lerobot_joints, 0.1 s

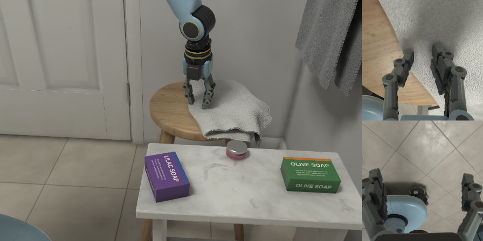R joints 51 0 49 0 -92 0, 628 -242 588, -1 0 -100, 0 -100 0, 104. L joints -42 64 70 75 -33 -82, 85 706 467, -4 15 -99, 88 47 3, 28. Torso joints 271. Camera 645 97 955, -60 58 -56, 68 73 4
{"right_j1.pos": 51.1, "right_j2.pos": 0.2, "right_j3.pos": 48.5, "right_j4.pos": 0.3, "right_j5.pos": -91.8, "right_j6.pos": -0.1, "right_grip.pos": 100, "left_j1.pos": -42.1, "left_j2.pos": 63.6, "left_j3.pos": 69.5, "left_j4.pos": 75.3, "left_j5.pos": -33.0, "left_j6.pos": -82.4, "left_grip.pos": 27, "t1.pos": 270.6}

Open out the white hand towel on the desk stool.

{"right_j1.pos": 51.0, "right_j2.pos": 0.1, "right_j3.pos": 48.7, "right_j4.pos": 0.1, "right_j5.pos": -92.0, "right_j6.pos": -0.1, "right_grip.pos": 100, "left_j1.pos": -46.5, "left_j2.pos": 63.6, "left_j3.pos": 74.0, "left_j4.pos": 72.1, "left_j5.pos": -30.9, "left_j6.pos": -76.8, "left_grip.pos": 27, "t1.pos": 270.3}
